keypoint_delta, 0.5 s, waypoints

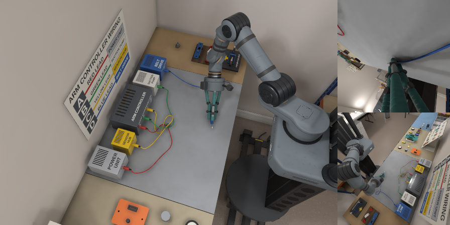R 209 1142 646, -3 70 -72, 2 72 70, 16. Camera 1963, -1 86 51, 100 1 0

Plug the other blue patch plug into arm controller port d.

R499476500491505507493493496
